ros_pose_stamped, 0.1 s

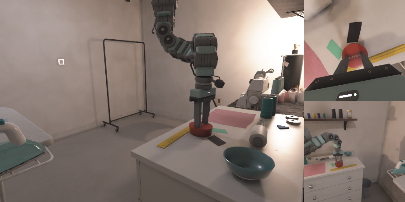R 376 387 47, -1 -2 -100, 99 -15 0, 44. Base. Camera 1018 693 296, -73 -65 -22, -66 75 -2
pose: {position: {x: 0.3760, y: 0.3875, z: 0.0471}, orientation: {x: 0.757, y: 0.654, z: -0.009, w: 0.006}}
gripper: {position: 0.0437}
base: {forward: 0.0000, left: 0.0000, turn_left: 0.000}

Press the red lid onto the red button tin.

pose: {position: {x: 0.3749, y: 0.3866, z: 0.0481}, orientation: {x: 0.756, y: 0.654, z: -0.007, w: 0.004}}
gripper: {position: 0.0837}
base: {forward: 0.0000, left: 0.0001, turn_left: 0.000}
